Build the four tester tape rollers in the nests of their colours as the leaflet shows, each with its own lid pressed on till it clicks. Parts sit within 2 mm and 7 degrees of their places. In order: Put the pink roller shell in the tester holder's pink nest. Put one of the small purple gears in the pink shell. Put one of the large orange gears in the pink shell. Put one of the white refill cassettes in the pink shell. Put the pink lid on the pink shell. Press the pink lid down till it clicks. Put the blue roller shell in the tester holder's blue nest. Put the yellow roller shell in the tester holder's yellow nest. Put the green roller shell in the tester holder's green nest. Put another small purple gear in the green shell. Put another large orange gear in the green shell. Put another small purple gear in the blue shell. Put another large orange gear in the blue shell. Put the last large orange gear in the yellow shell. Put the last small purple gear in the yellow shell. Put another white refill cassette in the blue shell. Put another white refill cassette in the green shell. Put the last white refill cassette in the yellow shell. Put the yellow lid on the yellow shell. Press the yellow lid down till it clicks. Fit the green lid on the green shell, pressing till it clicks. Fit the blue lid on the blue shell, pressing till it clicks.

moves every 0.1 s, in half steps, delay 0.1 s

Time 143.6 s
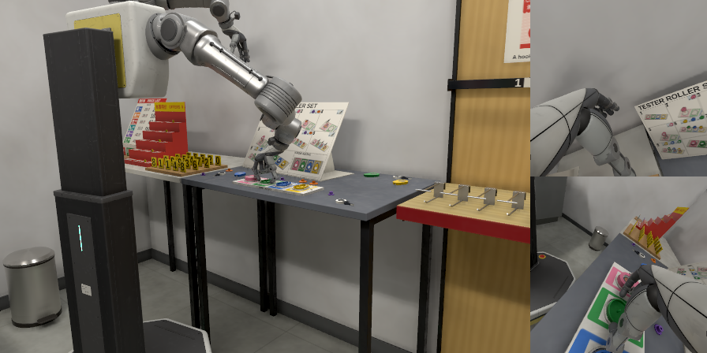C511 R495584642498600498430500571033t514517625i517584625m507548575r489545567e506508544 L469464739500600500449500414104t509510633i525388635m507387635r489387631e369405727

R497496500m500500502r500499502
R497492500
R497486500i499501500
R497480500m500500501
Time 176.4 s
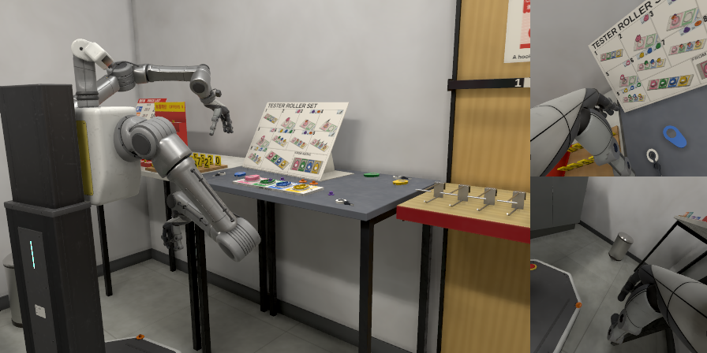C511 R406647631494599492424500565014t516529622i518572624m507547580r489543571e475609548 L449543707500600500450500414104t509510633i525388635m507387635r489387631e350483694

R497542500e500544503 L497542500e503548500
R497542500e501544502 L497542500e503548500
R499544498e501544502 L497542500e503548500
R500544500e501544502 L497542500e503548500
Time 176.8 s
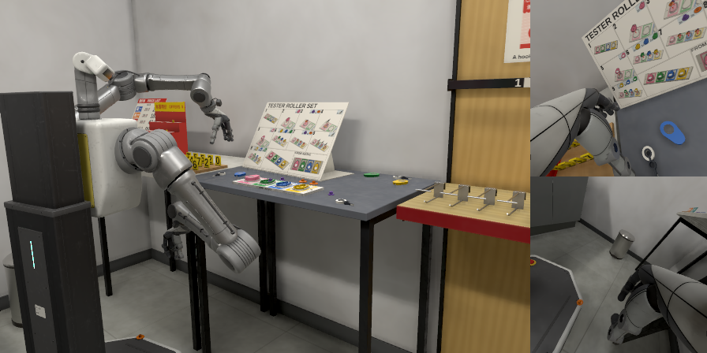C511 R405656631493599492424500565014t516529622i518572624m507547580r489543571e475619548 L449552707500600500450500414104t509510633i525388635m507387635r489387631e350492694

R500540500e502542503 L499540498e503546500
R497534500e504542505 L498536497e503544500
R497528500e504538505 L496528498e502540499
R499522498e504530505 L497520500e502532499
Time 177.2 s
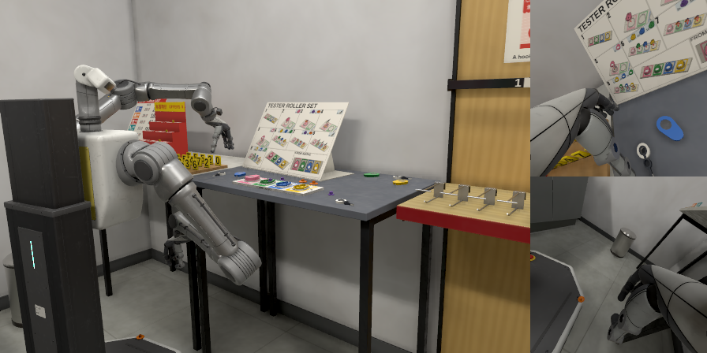C511 R406664631493599492424500565014t516529622i518572624m507547580r489543571e475627548 L449561707500600500450500414104t509510633i525388635m507387635r489387631e350501694

R500514500e502518503 L497512500e503520500
R500508500 L497506500
hold
hold
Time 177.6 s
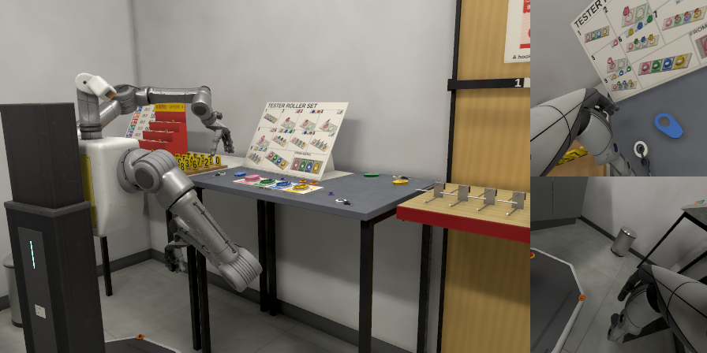C511 R406668631494599492424500565014t516529622i518572624m507547580r489543571e475632548 L449564707500600500450500414104t509510633i525388635m507387635r489387631e349505694

R497500500
L499500498
hold
R494506499
R487516499
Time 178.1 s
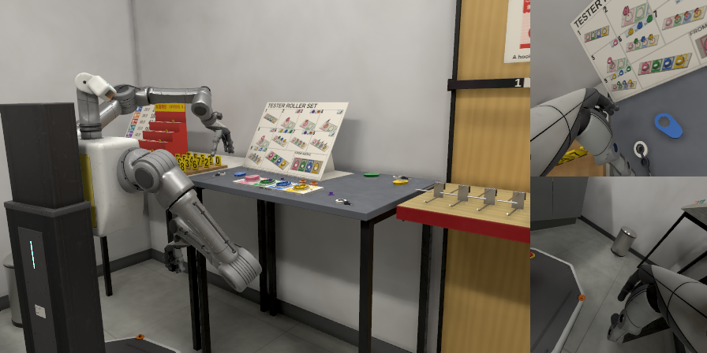C511 R405668631494599492424500565014t516529622i518572624m507547580r489543571e475632548 L449564707500600500450500414104t509510633i525388635m507387635r489387631e350505694

R476534500
R464554501
R450576502
R438592503
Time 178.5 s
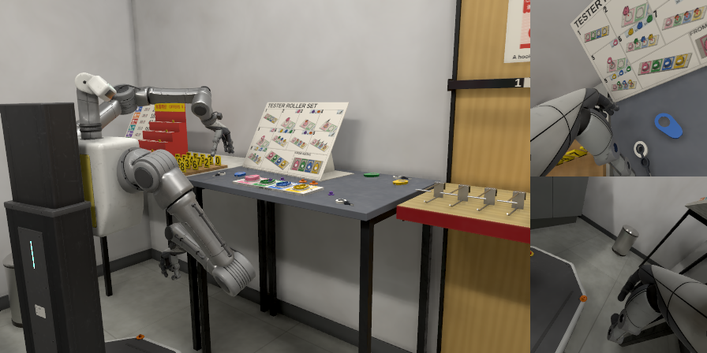C511 R400676631493599492424500565014t516529622i518572624m507547580r489543571e471635548 L449564707500600500450500414104t509510633i525388635m507387635r489387631e350505694

R432600502
R432602502
R431600503
R431600503
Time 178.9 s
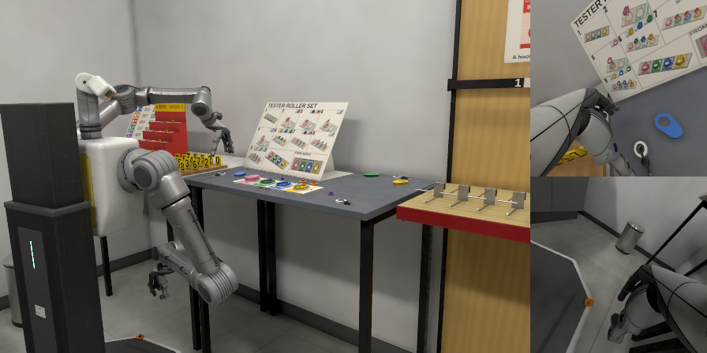C511 R387697632494599491424501564014t516529622i518572624m507547580r489543571e457643548 L449564707500600500450500414104t509510633i525388635m507387635r489387631e350505694

R432600502
R437598501
R447588501
R458572500
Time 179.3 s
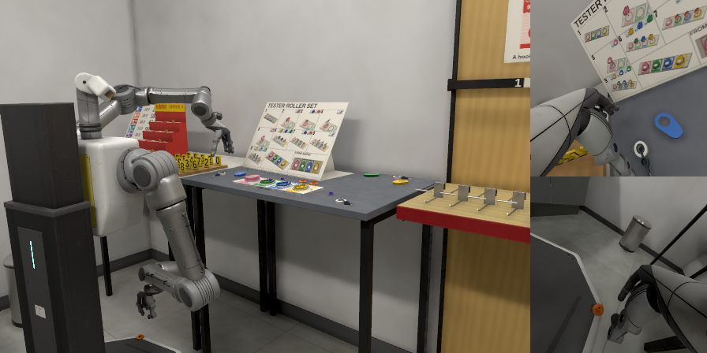C511 R373718633494599491424501564014t516529622i518572624m507547580r489543571e443648550 L449564707500600500450500414104t509510633i525388635m507387635r489387631e350505694

R474554502
R488536501
R497522500
R499512498
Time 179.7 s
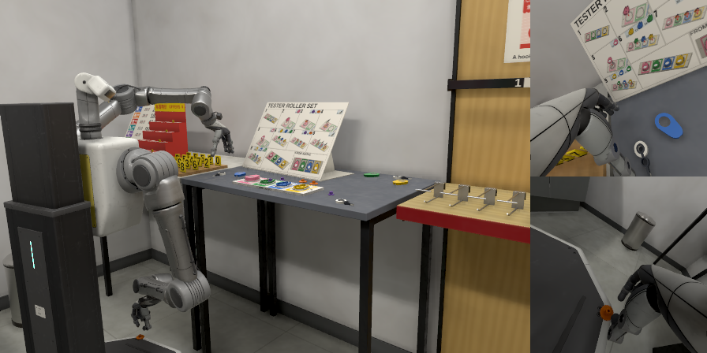C511 R369728633494599492424501565014t516529622i518572624m507547580r489543571e435650552 L449564707500600500450500414104t509510633i525388635m507387635r489387631e350505694

R497508500
R500502500
hold
hold
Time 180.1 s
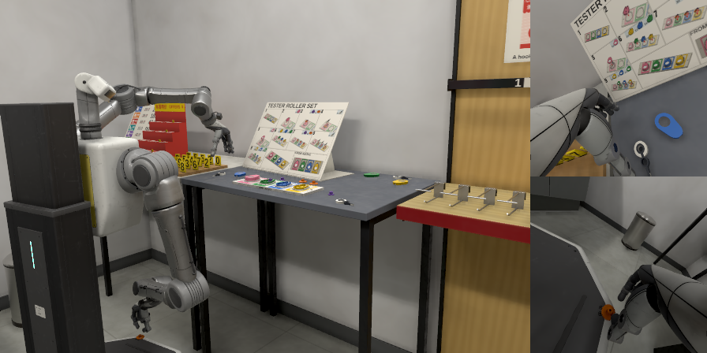C511 R369730633494599492424500565014t516529622i518572624m507547580r489543571e435650553 L449564707500600500450500414104t509510633i525388635m507387635r489387631e350505694

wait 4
R500500500
hold
R500500500
hold
hold
R496506495
R494512492
R490518490
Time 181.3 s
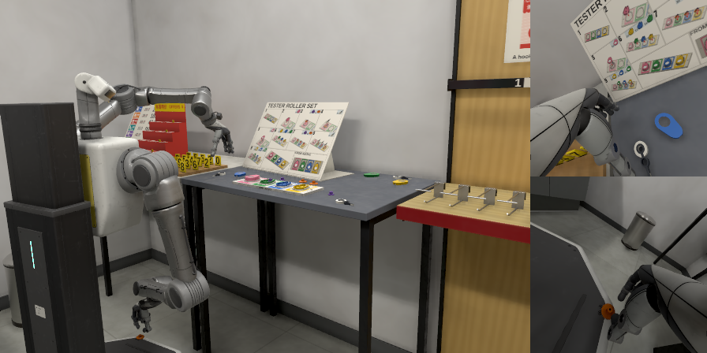C511 R369730633494599492424500565014t516529622i518572624m507547580r489543571e435650553 L449564707500600500450500414104t509510633i525388635m507387635r489387631e350505694

R490520490
R493518490
R496512495
R497508500
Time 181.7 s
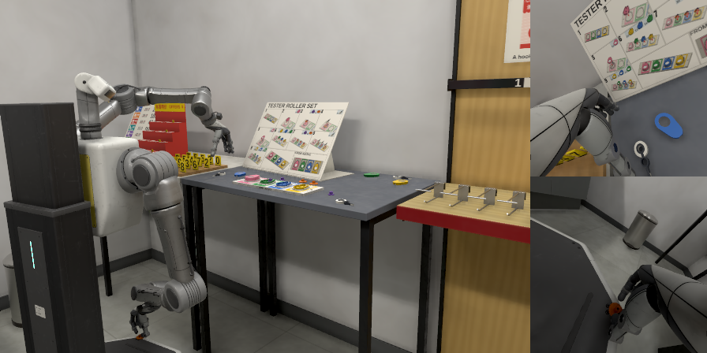C511 R367734631494599492424500565014t516529622i518572624m507547580r489543571e432651552 L449564707500600500450500414104t509510633i525388635m507387635r489387631e350505694

R500506500
hold
hold
hold
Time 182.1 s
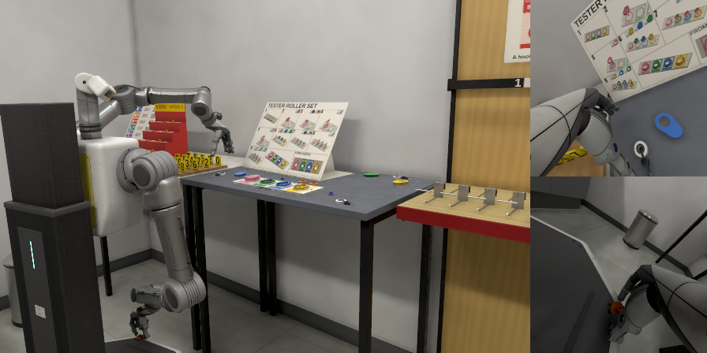C511 R367736631494599492424500565014t516529622i518572624m507547580r489543571e432651552 L449564707500600500450500414104t509510633i525388635m507387635r489387631e350505694

Rt501504500i500496500
Rt501505500i500494500
Rt501505500
Rt501505500i501494500
Rt501505500i501494500
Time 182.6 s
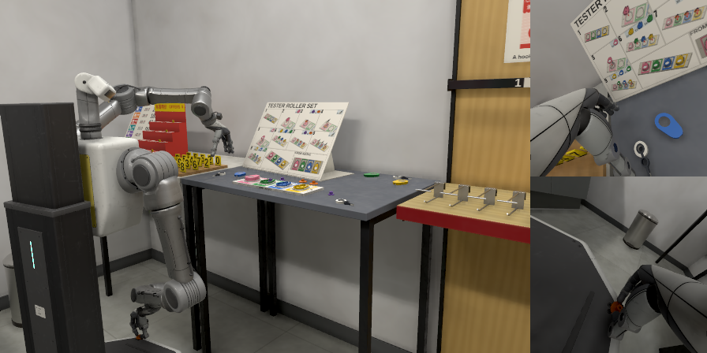C511 R367736631494599492424500565007t517534622i518568624m507547580r489543571e432651552 L449564707500600500450500414104t509510633i525388635m507387635r489387631e350505694

Rt501505500i501494500
Rt501505500i501494500
Rt501505500i501494500
Rt500501500i500499499
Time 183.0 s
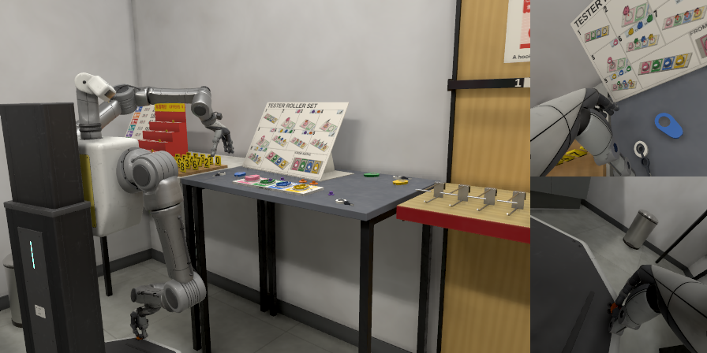C511 R367736631494599492424500565000t518540623i519561625m507547580r489543571e432651552 L449564707500600500450500414104t509510633i525388635m507387635r489387631e350505694

Rt500504498i500496497
Rt501508496i501493495m500500497r500500497
Rt501510496i502490495
Rt500508497i501492496m500500496r500500497
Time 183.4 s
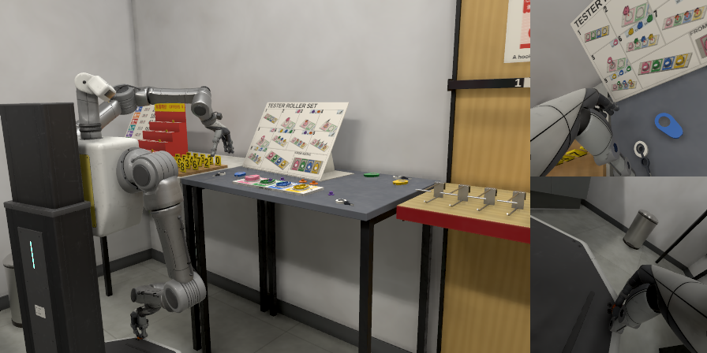C511 R367736631494599492424500565000t518541622i519559623m507547580r489543571e432651552 L449564707500600500450500414104t509510633i525388635m507387635r489387631e350505694

Rt500508498i501493497m500500497r500500497
Rt500508498i501493497m500500497r500500497
Rt500508497m500500497r500500497
Rt501508497i502492496m500500497r500501497
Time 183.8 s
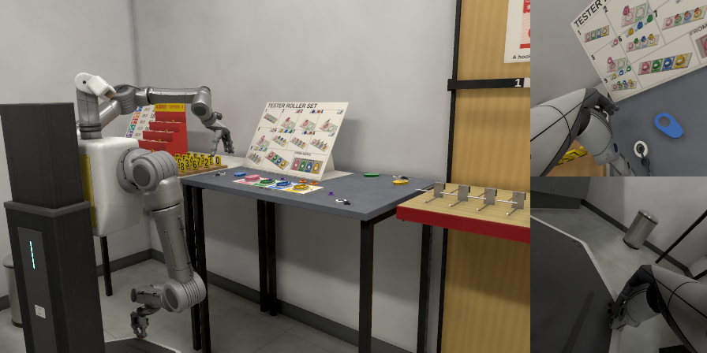C511 R367736631494599492424500565000t519545621i520556622m507547575r489543566e432651552 L449564707500600500450500414104t509510633i525388635m507387635r489387631e350505694

Rt500507497i501493496r500500499
R500496500t499499499i500501499m500500502r500500502
R500494500t498491501i498510501m499500506r500499506
R500490500t498488501i498513501r500499506
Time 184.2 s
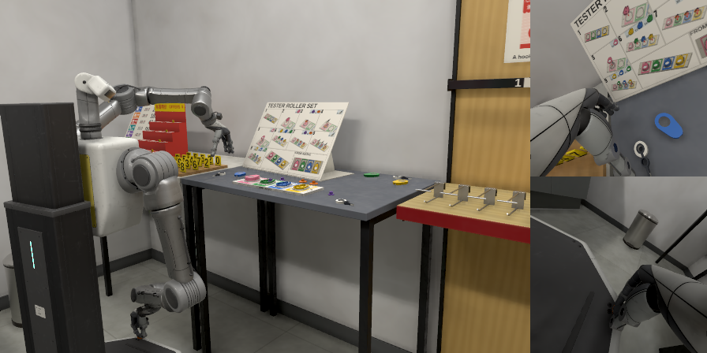C511 R367735631494599492424500565000t519544621i520556622m507547572r489544564e432651552 L449564707500600500450500414104t509510633i525388635m507387635r489387631e350505694

R499488498m500500505r500500505
R499488498
R502490503
R508492511
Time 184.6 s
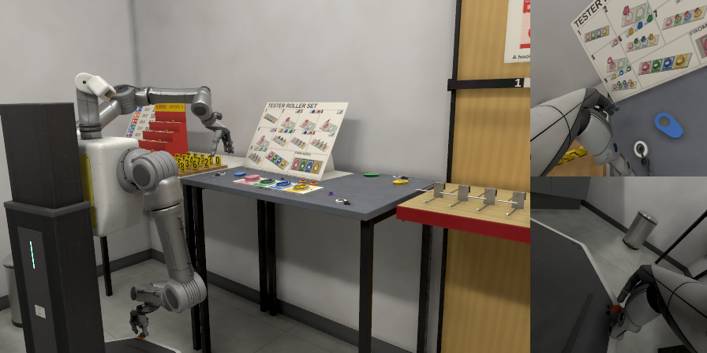C511 R367733631494599492424500565009t517533622i518569623m507547579r489543571e432651552 L449564707500600500450500414104t509510633i525388635m507387635r489387631e350505694

R513496515
R514498517
R512498513
hold
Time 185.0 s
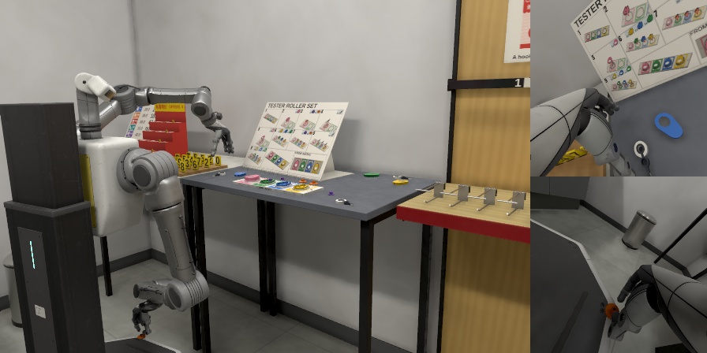C511 R369733633494599492424500565009t517532622i518569623m507547580r489543571e434650554 L449564707500600500450500414104t509510633i525388635m507387635r489387631e350505694

hold
R500500500
hold
hold
hold
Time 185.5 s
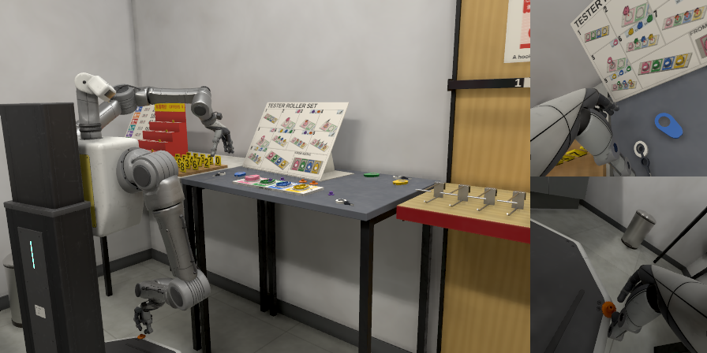C511 R370733634494599492424500565009t517532622i518569623m507547580r489543571e435650555 L449564707500600500450500414104t509510633i525388635m507387635r489387631e350505694

R496500495
R491504491
R489506491
R491506491
R495508494
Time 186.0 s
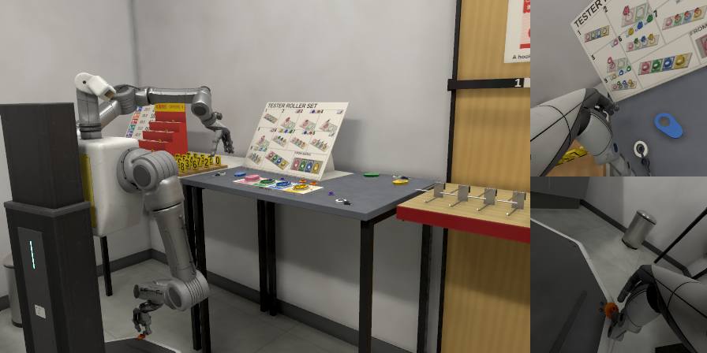C511 R369733633494599492424500565009t517532622i518569623m507547580r489543571e434650554 L449564707500600500450500414104t509510633i525388635m507387635r489387631e350505694

R498508497
R498508501
hold
R500502500
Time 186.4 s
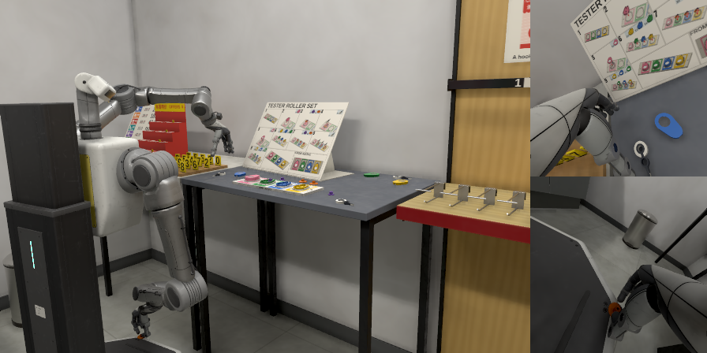C511 R368735633494599492424500565009t517532622i518569623m507547580r489543571e433651554 L449564707500600500450500414104t509510633i525388635m507387635r489387631e350505694

hold
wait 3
Rt500503500i500497500
Rt501505500i501496500
Rt501505500i501496500
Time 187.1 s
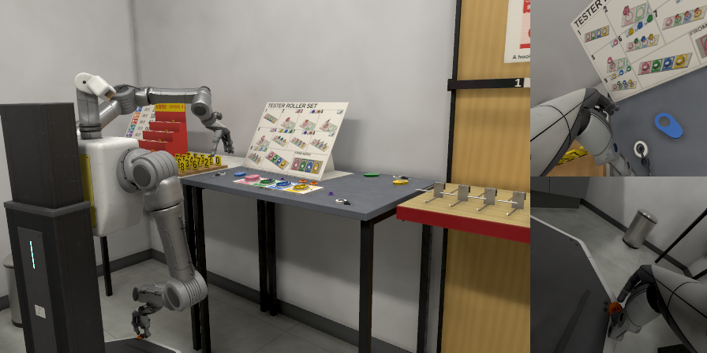C511 R368736633494599492424500565009t517533622i518569623m507547580r489543571e433651554 L449564707500600500450500414104t509510633i525388635m507387635r489387631e350505694

Rt501505500i501495500
Rt501505500i500496500
Rt501505500i500496500
Rt500501500i499500500
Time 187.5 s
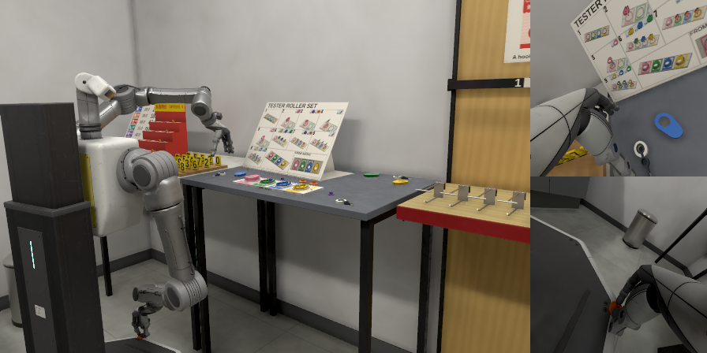C511 R368736633494599492424500565000t518539622i519563624m507547580r489543571e433651554 L449564707500600500450500414104t509510633i525388635m507387635r489387631e350505694

Rt500503498i500497498m500500499r500500499
Rt500504498i501495498m500500497r500500497
Rt500504498i501495498m500500496
R500500500t500504499r500500497
Rt500505499m500500497r500500497
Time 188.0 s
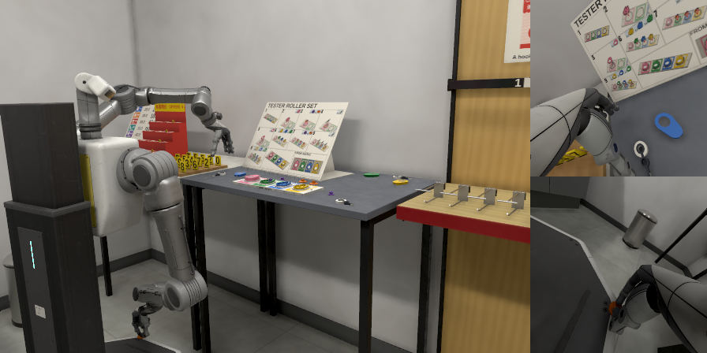C511 R368736633494599492424500565000t518540622i519562623m507547577r489543569e433651554 L449564707500600500450500414104t509510633i525388635m507387635r489387631e350505694

Rt500505499m500500497r500500497
Rt500505498m500500497r500501497
Rt500505498m500501498
R500498500t500505498
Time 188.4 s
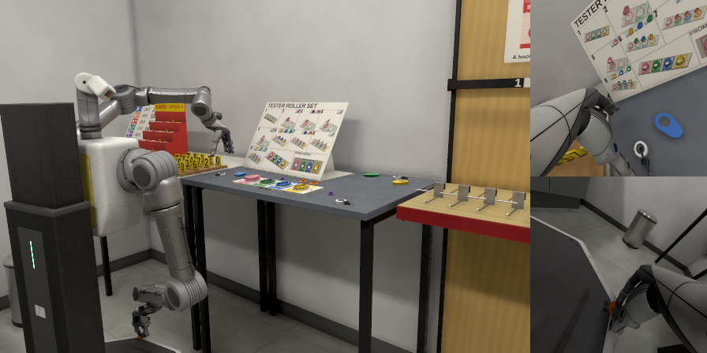C511 R368736633494599492424500565000t518540622i519562623m507547573r489544565e433651554 L449564707500600500450500414104t509510633i525388635m507387635r489387631e350505694

R500494500t500505499r500501499
R500492500
R499490498t500505498m500500499r500501499
R499490498t500503498i500498499
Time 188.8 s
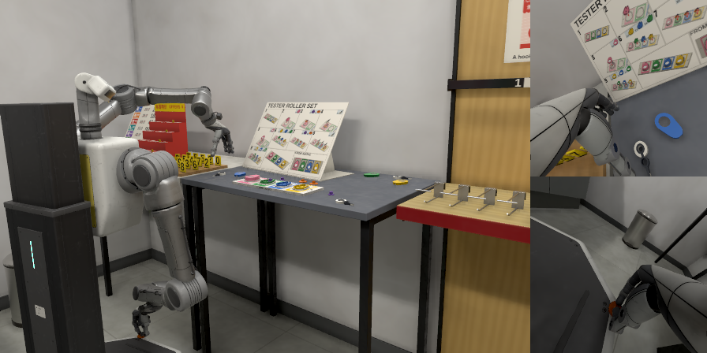C511 R368735633494599492424500565000t518541623i519562623m507548572r489545564e433651554 L449564707500600500450500414104t509510633i525388635m507387635r489387631e350505694

R500488500t500503498m499500500
R500484500t500503499m500500501r500499501
R500480500t500503499
R500480500
